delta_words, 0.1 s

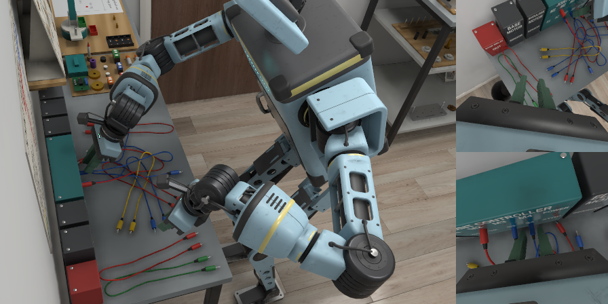R -252 1049 903, -50 85 -18, -34 0 94, 23. L -20 929 652, -45 87 19, 39 0 92, 23. Base. Camera 1110, 9 72 69, 99 -13 0

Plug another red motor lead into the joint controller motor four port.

R right 14 up 30 away 5 tipaway 0 L right 0 B500500500
